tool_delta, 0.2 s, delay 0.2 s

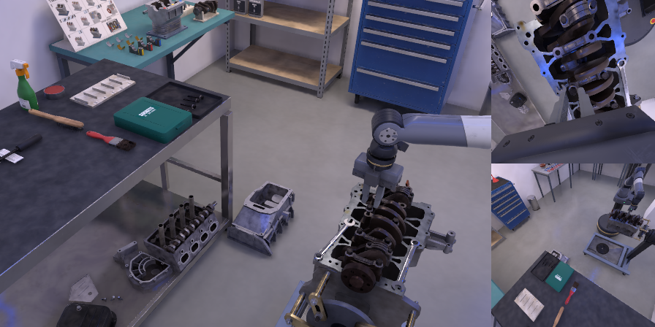R 339 816 949, 0 100 0, 83 0 -56, 22. Base. Camera 1864, 1 60 80, 100 -2 0

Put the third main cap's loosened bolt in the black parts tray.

R499500500499500602500
